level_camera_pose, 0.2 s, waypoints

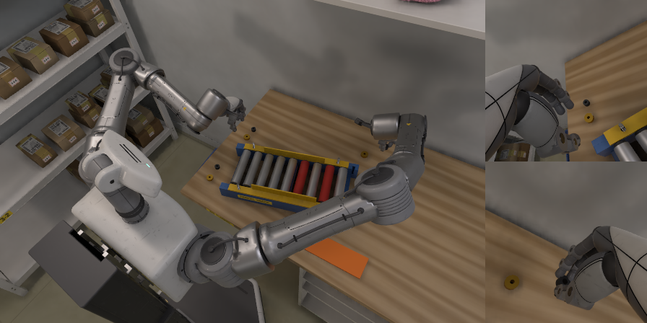R 386 986 742, -1 100 0, 72 1 70, 11, tips 16 37 134, 26 62 135, 7 66 134, -11 47 60. L -133 922 849, 0 100 0, -32 0 -95, 39, tips 14 -23 134, 26 -77 135, 7 -78 136, -11 -43 71. Base. Camera 1103, -10 80 59, 99 12 0
R597746435499600500572501570011t500500500i500500500m500500500r500500500 L467731462500600500468500405039t500500500i500500500m500500500r500500500 B500500500

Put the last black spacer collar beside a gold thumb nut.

R597764436500600500568500574001t501513495i498494497m500496498r500499500 B501500500
